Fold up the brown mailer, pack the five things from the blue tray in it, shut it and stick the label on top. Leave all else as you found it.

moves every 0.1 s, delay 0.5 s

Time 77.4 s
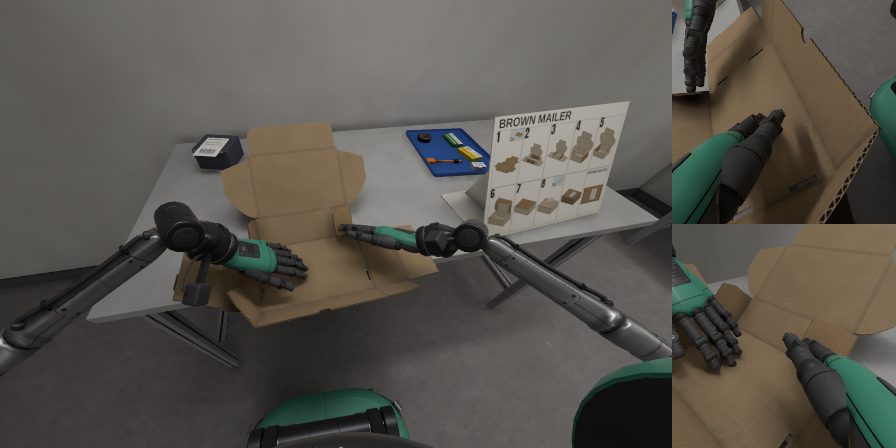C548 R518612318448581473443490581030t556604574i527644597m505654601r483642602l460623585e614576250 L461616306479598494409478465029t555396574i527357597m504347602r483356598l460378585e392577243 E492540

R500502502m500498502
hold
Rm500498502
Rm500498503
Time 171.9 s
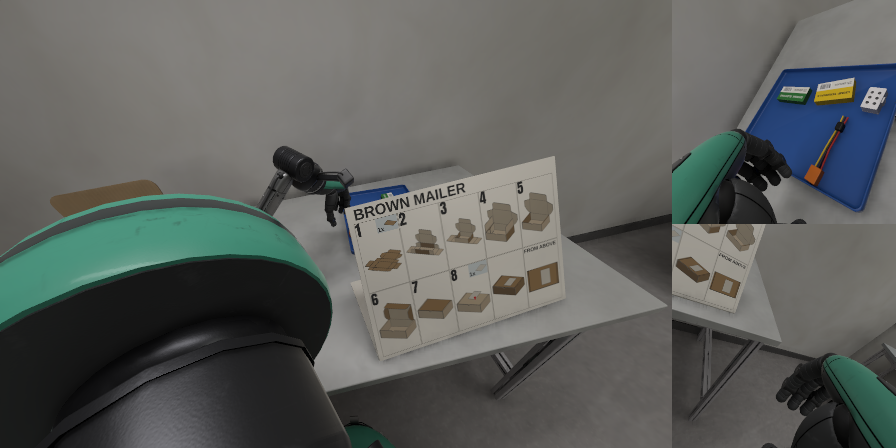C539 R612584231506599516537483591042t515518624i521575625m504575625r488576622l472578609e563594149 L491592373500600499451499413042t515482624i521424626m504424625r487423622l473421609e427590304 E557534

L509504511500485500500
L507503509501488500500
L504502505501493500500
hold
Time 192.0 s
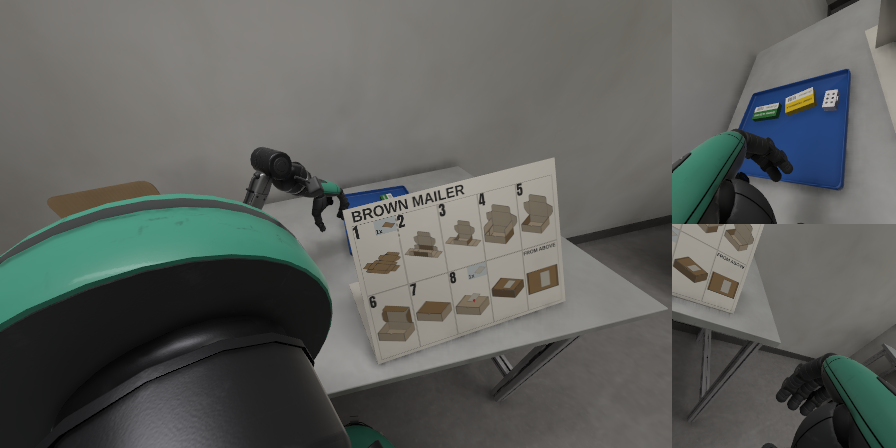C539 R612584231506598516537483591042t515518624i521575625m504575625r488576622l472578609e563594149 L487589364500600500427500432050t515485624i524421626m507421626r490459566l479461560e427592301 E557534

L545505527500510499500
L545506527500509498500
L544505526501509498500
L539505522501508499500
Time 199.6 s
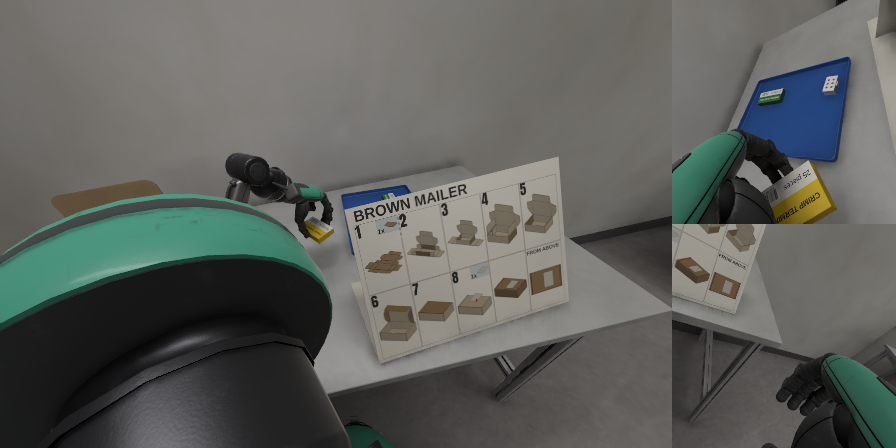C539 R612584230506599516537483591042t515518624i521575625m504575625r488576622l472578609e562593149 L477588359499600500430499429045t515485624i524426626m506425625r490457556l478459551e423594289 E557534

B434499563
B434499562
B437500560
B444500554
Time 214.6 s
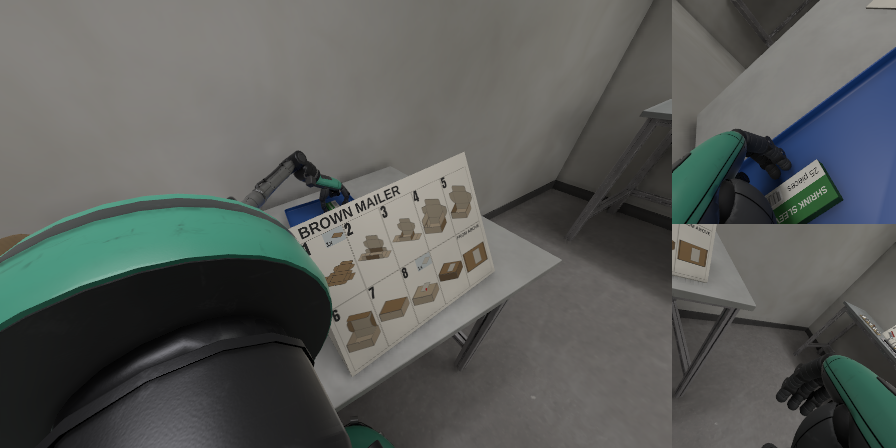C539 R612584231506599516537483591042t515518624i521575625m504575625r488576622l472578609e563594149 L485617421500600499407500463058t515490625i524416626m507418625r490460566l478461560e439565336 E557534

Lt500496500i500506500m500505500
Lt500495500i500506500m500505500
Lt500500499i500507500m500501500
Li500507500
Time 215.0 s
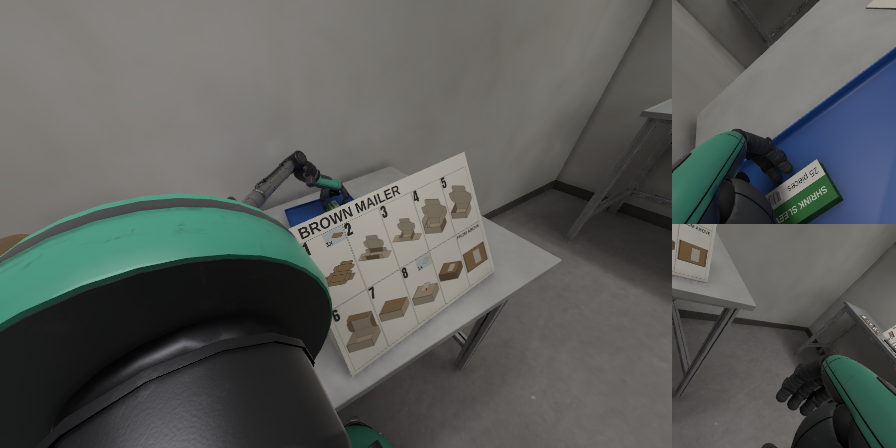C539 R612584231506599516537483591042t515518624i521575625m504575625r488576622l472578609e563594149 L485617421500600499407500463049t515486625i524421626m507424625r490460566l478461560e439565336 E557534

Lt500494499i500503499m500503499r500500499l501500499
Lt501485498i499504498m499506498r500500497l501500498
Lt502478496i499506497m499509497l501500497
Li499508498r500500497
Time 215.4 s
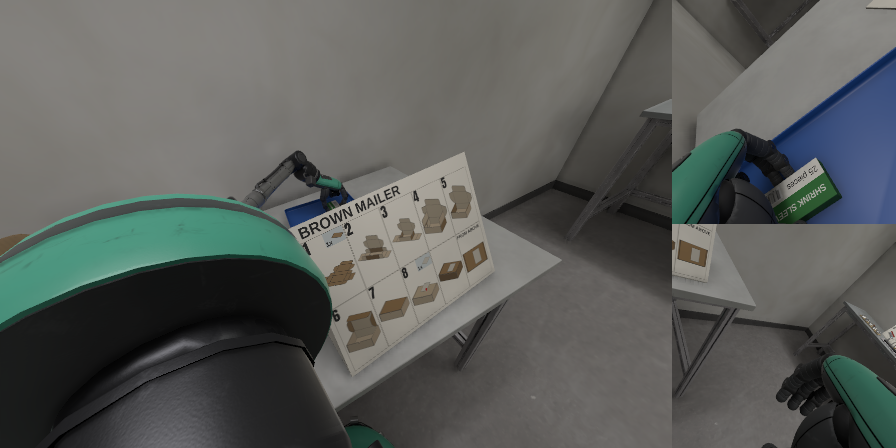C539 R612584231506599516537483591042t515518624i521575625m504575625r488576622l472578609e563594149 L485617421500600499407500463040t515483625i524428626m507428626r490460566l478461560e439565336 E557534

Lt501482496i499509498r500500497l500500497
Lt501483497r500500497
Lr500500497l500500498
L500492500r500500497l501499498
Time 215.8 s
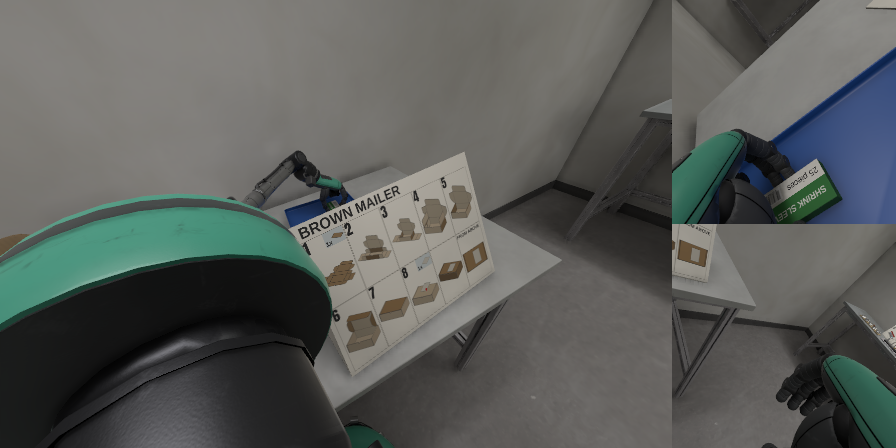C539 R612584231506599516537483591042t515518624i521575625m504575625r488576622l472578609e563594149 L485617421500600499407500463038t515482624i524429625m506429625r490460565l479460558e439565335 E557534

L500478500
L501464500r500499497l500499498
L501454499
L498450494
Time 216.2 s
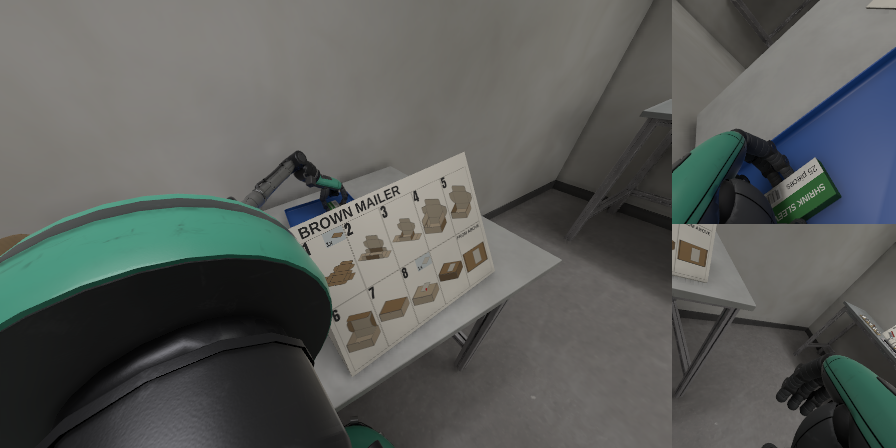C539 R612584231506599516537483591042t515518624i521575625m504575625r488576622l472578609e563594149 L485617421500600499407500463037t515481624i524429625m506430625r490460561l479460555e439565335 E557534

L495452485500498500500r499499499l500499498
L491464472499495500500
L482480460499492500500e479536471
L475493452499490500500r500498499e480546462
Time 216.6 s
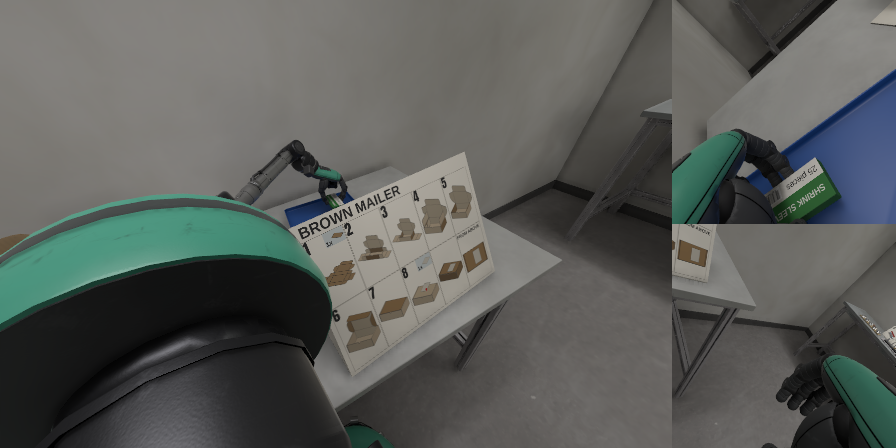C539 R612584231506599516537483591042t515518624i521575625m504575625r488576622l472578609e563594149 L485607421500600500407500463037t515481624i524429625m506430625r490459558l479459553e438562336 E557534

L474500449499489500500e481542457
L476501448499489500500
L476502448499490501500
L477501448499490501500
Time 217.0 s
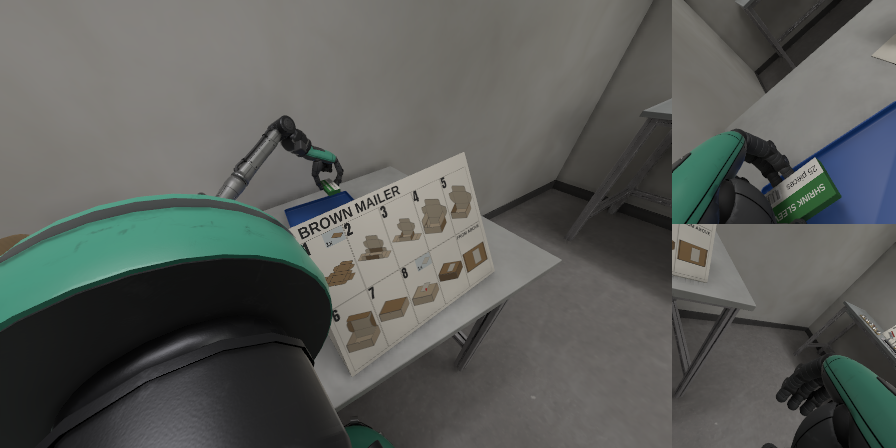C539 R612584231506599516537483591042t515518624i521575625m504575625r488576622l472578609e563594149 L483589413500600500409500459037t515481624i524429625m506430625r490458557l478458551e430560333 E557534

L479500449499490500500
L480500449499490500500
L479501449498490500500
L480501452498491500500
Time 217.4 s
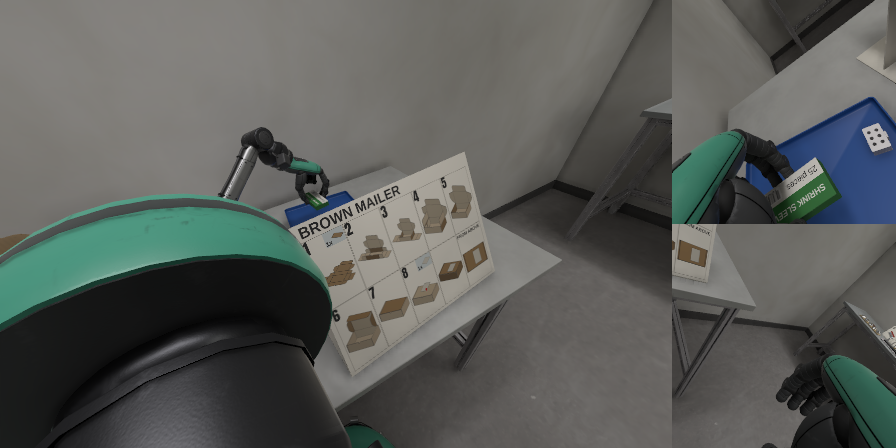C539 R612584231506599516537483591042t515518624i521575625m504575625r488576622l472578609e563594149 L474588394501600501415501447037t515481624i524429625m506430625r490457556l478458551e423577315 E557534

L483500460498492500500
L489499473499495500500
L495500487499498500500
hold
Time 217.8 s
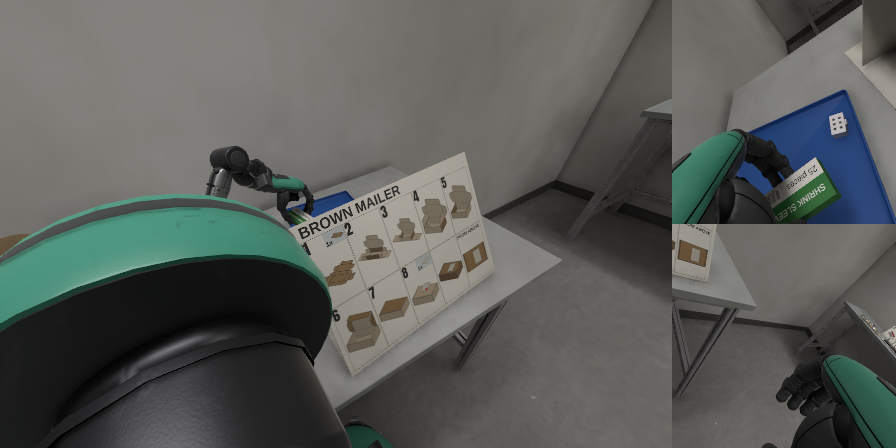C539 R612584231506599516537483591042t515518624i521575625m504575625r488576622l472578609e563594149 L464588373500600501424501435037t515481624i524429625m506430625r490457556l478458551e419588295 E557534

hold
Lt500482496m500509497
hold
hold
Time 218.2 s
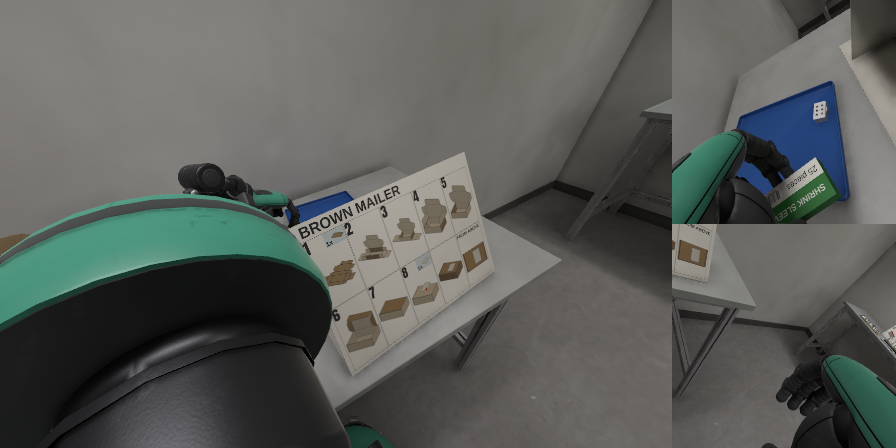C539 R612584231506598516537483591042t515518624i521575625m504575625r488576622l472578609e563594149 L457588356500600501433501426037t515481624i524429625m506430625r490457556l478458551e420592279 E557534

L501501499
hold
L500500500
hold
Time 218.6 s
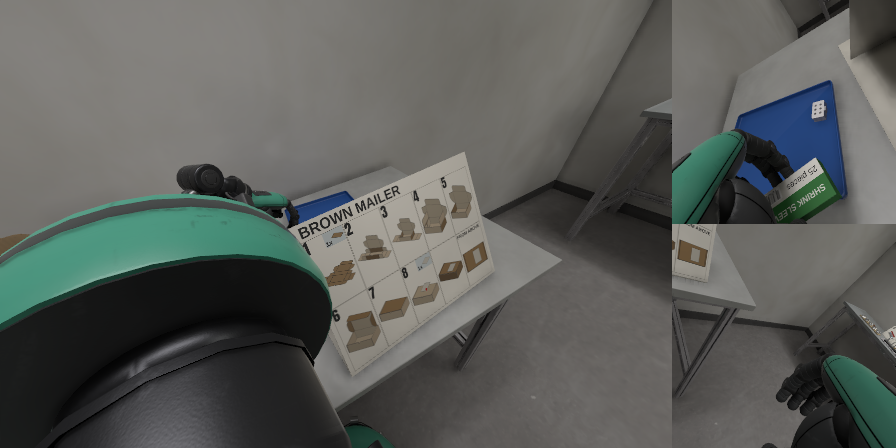C539 R612584231506599516537483591042t515518624i521575625m504575625r488576622l472578609e563594149 L457588355500600500433500426037t515481624i524429625m506430625r490457556l478458551e420592278 E557534

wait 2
B495498504
B485495511
B473492520
B463488528
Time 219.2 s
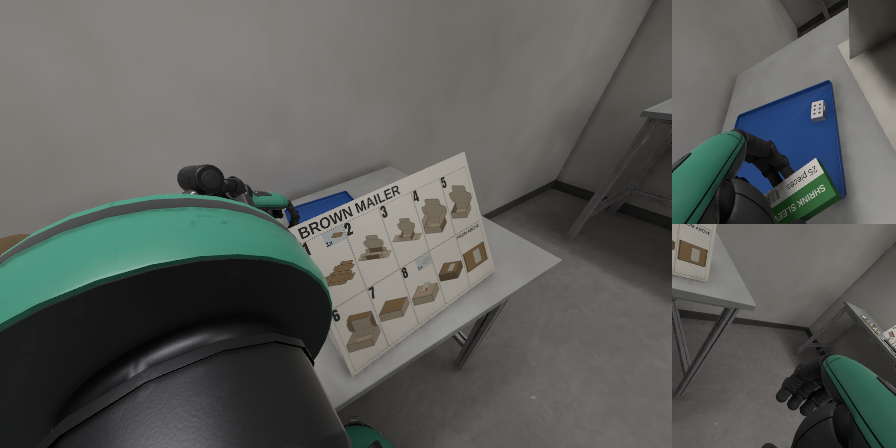C539 R612584231506599516537483591042t515518624i521575625m504575625r488576622l472578609e563594149 L457588355500600500433500426037t515481624i523429625m506430625r490457556l478458551e420592278 E557534

B454485534
B447482540
B442480544
B439478547
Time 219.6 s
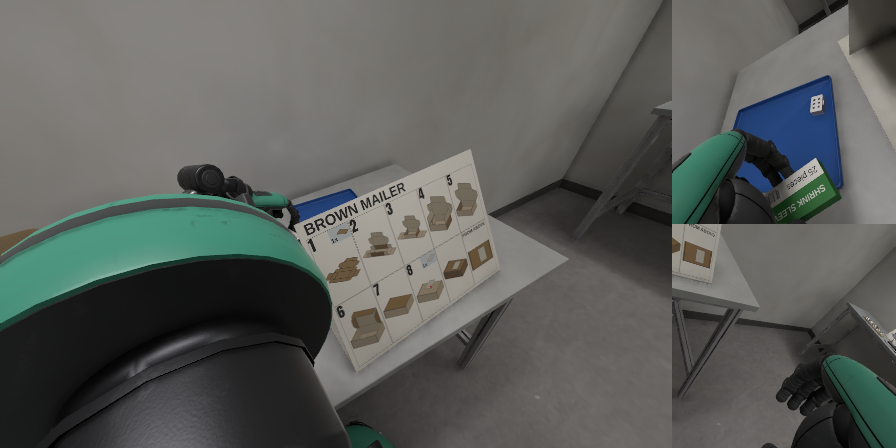C539 R612584230505599516537483592042t515518624i521575625m504575625r488576622l472578609e562593149 L457588355500600499433499426037t515481624i523429625m506430625r490457556l478458551e420592278 E557534

B437478548
B437478548
B439479546
B444481542
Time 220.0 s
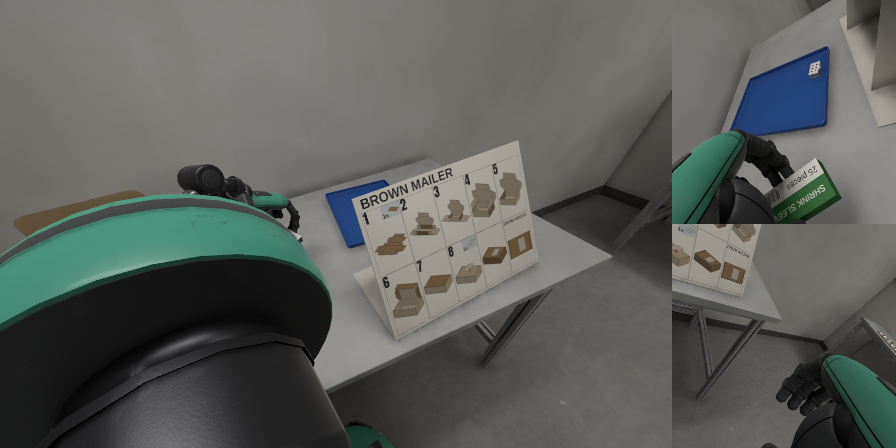C539 R612584231506599516537483592042t515518624i521575625m504575625r488576622l472578609e563594149 L457588355500600500433500426037t514481624i523429625m506430625r490457556l478458551e420592277 E557534

B451484537
B460487531
Lt502482497 B469490524
B479493515
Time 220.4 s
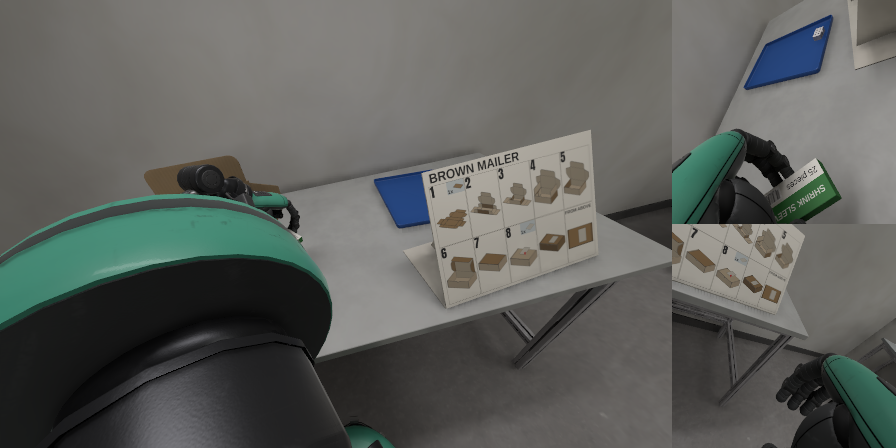C539 R612584231506598516537483591042t515518624i521575625m504575625r488576622l472578609e564594151 L457588355500600500433500426037t514481624i523429625m506430625r490457556l478458551e423593282 E557534

B490497507
hold
hold
hold
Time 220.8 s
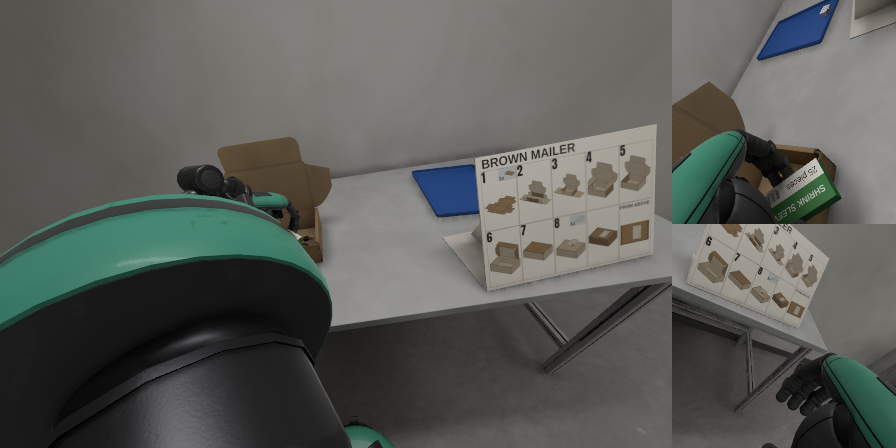C539 R612584231506598516537482591042t515518624i521575625m504575625r488576622l472578609e564594150 L457588356501600500433500426037t515481624i523429625m506430625r490457556l478458551e422593280 E557534

hold
hold
hold
hold
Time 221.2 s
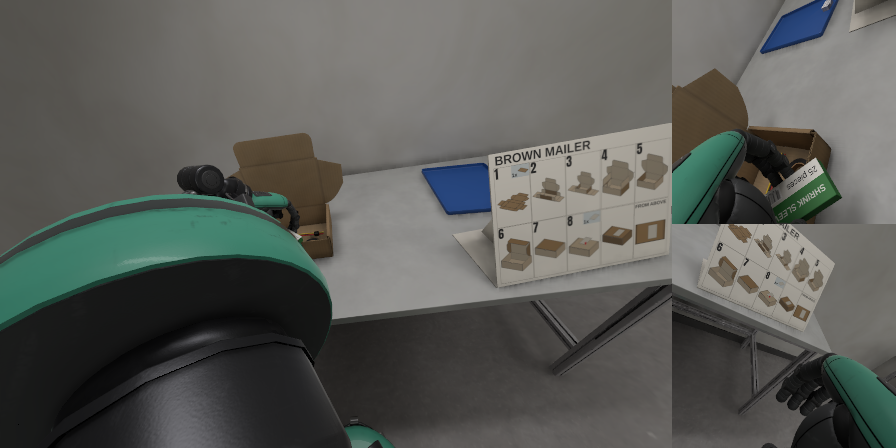C539 R612584231506598516537483591042t515518624i521575625m504575625r488576622l472578609e563594150 L457588356501600500433500426037t515481624i524429625m506430625r490457556l478458551e420593278 E557534

L491501513
L481501525
L474500535
L471500539
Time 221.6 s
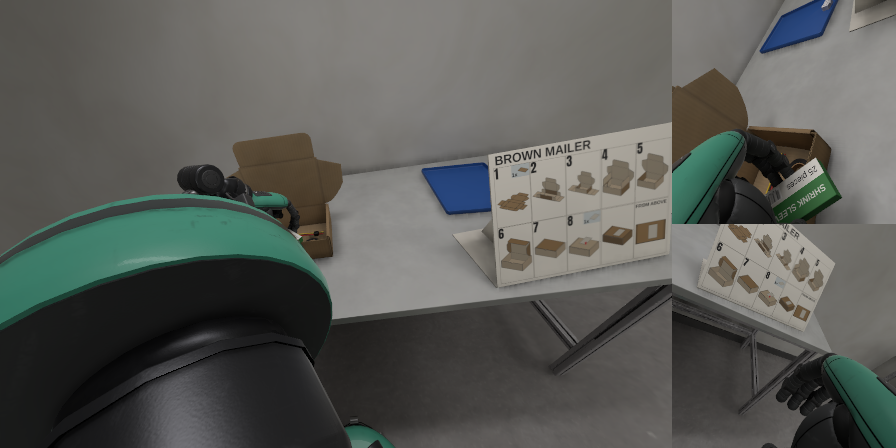C539 R612584231506598516537483591042t515518624i521575625m504575625r488576622l472578609e563594149 L457588355500600500433500426037t515481624i524429625m506430625r490457556l478458551e420593278 E557534

L471506540
L474516536500499501500
L483529524
L492538511
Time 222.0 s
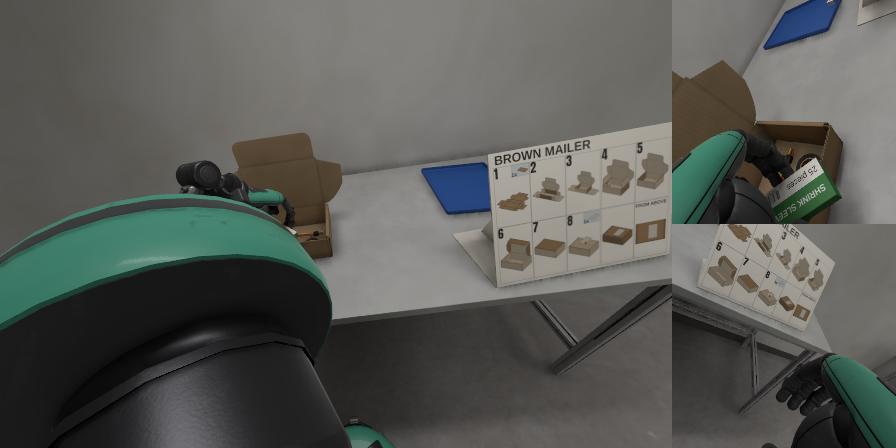C539 R612584231506598516537483591042t515518624i521575625m504575625r488576622l472578609e563594149 L452589362500600499432500426037t515481624i524429625m506430625r490457556l478458551e419591281 E557534

L498541503
L500538501
L500529500501500500500
L500519500
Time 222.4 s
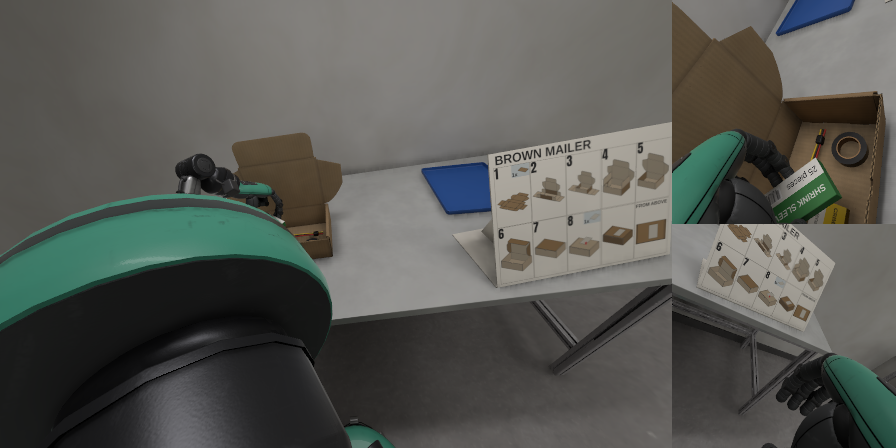C539 R612584231506598516537483591042t515518624i521575625m504575625r488576622l472578609e563594149 L441593378500600499433499426037t515481624i523429625m506430625r490457556l478458551e417587291 E557534

L500509499
hold
hold
L500500500
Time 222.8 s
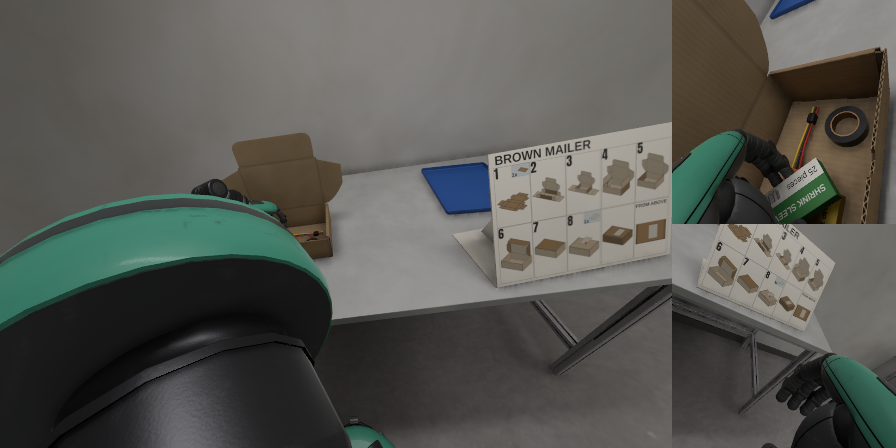C539 R612584231506598516537483591042t515518624i521575625m504575625r488576622l472578609e563594149 L440610380500600499433499426037t515481624i524429625m506430625r490457556l478458551e419590287 E557534

hold
hold
Lt500491499i499504500m500505499
Lt500499500i500501500m500501500
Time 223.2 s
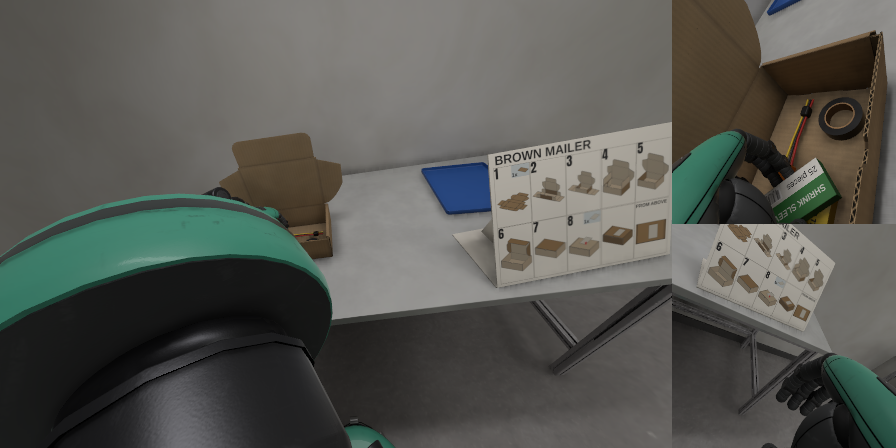C539 R612584231506598516537483591042t515518624i521575625m504575625r488576622l472578609e563594149 L440613380500600500433500426037t515481624i524429625m506430625r490457556l478458551e420592285 E557534

Lt500501500i500499500m500499500
Lt500501500i500498500m500498500
Lt500501500i500498500m500498500
Lt500502500i500497500m500497500
Lt500507500i500492500m500491500r500502504l500501503
Lt500505500i500492500r500501503
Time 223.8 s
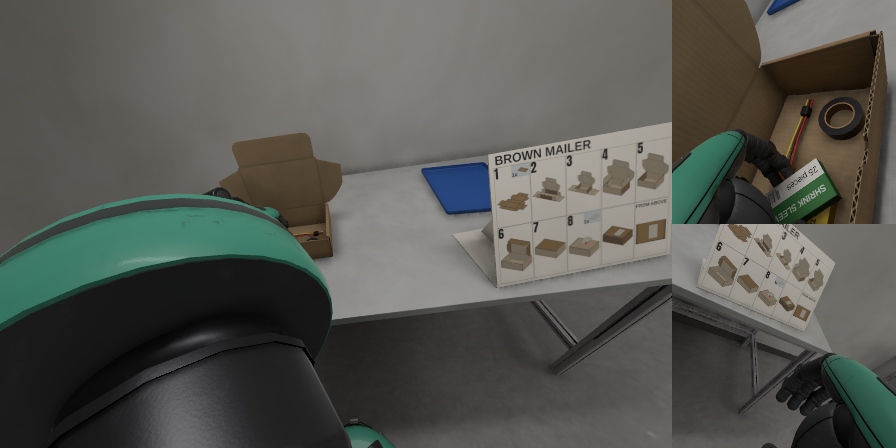C539 R612584231506599516537483591042t515518624i521575625m504575625r488576622l472578609e563594149 L440613380500600500433500426038t515482625i523429626m506429625r490457556l478458551e420592285 E557534

Lt500503500r500502507l501502506
Lr500500504l500501503
Lr500500504
Lt500499500r500500502l500500502
